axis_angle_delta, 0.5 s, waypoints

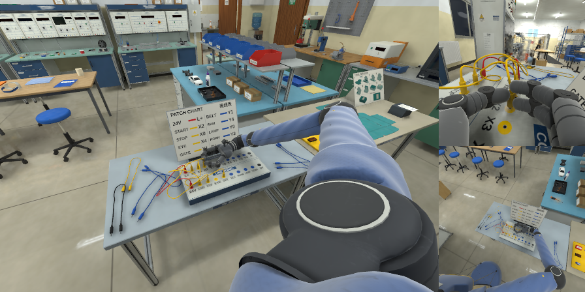R 684 -507 79, 19 97 -14, 98 -19 0, 1, tips 0 -15 160, 15 6 161, -15 12 162. Base. Head -44 38. Camera 116 -70 757, 56 -55 -62, -70 -71 0

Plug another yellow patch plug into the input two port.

position: 0.0 0.0 -1.3; rotation: -0.85 0.45 -0.27 0.6; gripper: 0.0; thumb: 0.0 1.6 -1.1; index: 0.0 -1.2 -0.8; middle: 0.0 -1.5 -0.9
base: 0.0 0.0 0.0
head: 0.3 0.0
